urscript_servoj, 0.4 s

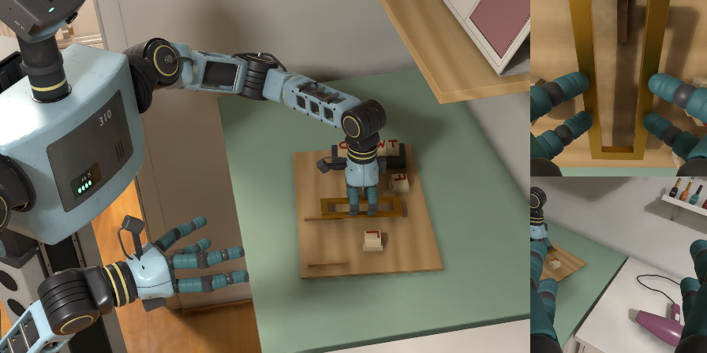R joints 12 33 9 132 -90 61 -131, 466 -136 361, 53 85 -7, 83 -49 28, 112, tips 19 -66 131, 19 66 131, -19 66 131, -19 -66 131. L joints 27 58 -28 96 64 -96 -40, 453 379 38, -3 -2 -100, -50 87 0, 42, tips 19 29 114, 19 -29 115, -19 -29 115, -19 29 115. Torso joints 705. Base. Camera 996 -806 1141, -43 66 -61, 87 49 -8
servoj([0.2110, 0.5823, 0.1578, 2.2960, -1.5774, 1.0620, -2.2818]) # right
rq_move(0) # right
set_thumb([0.019, -0.066, 0.131]) # right
set_index([0.019, 0.066, 0.131]) # right
set_middle([-0.019, 0.066, 0.131]) # right
set_ring([-0.019, -0.066, 0.131]) # right
servoj([0.4685, 1.0157, -0.4919, 1.6751, 1.1147, -1.6797, -0.6991]) # left
rq_move(159) # left
set_thumb([0.019, 0.029, 0.114]) # left
set_index([0.019, -0.029, 0.115]) # left
set_middle([-0.019, -0.029, 0.115]) # left
set_ring([-0.019, 0.029, 0.115]) # left
set_torso([0.705])
set_base([0.000, 0.000, 0.0000])

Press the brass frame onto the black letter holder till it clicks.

servoj([0.2104, 0.5823, 0.1578, 2.2973, -1.5783, 1.0618, -2.2809]) # right
servoj([0.4088, 1.1835, -0.3758, 1.7383, 1.2342, -1.6869, -0.7622]) # left
rq_move(193) # left
set_thumb([0.019, 0.020, 0.110]) # left
set_index([0.019, -0.014, 0.109]) # left
set_middle([-0.019, -0.014, 0.108]) # left
set_ring([-0.019, 0.015, 0.109]) # left
set_base([0.000, 0.000, -0.0003])
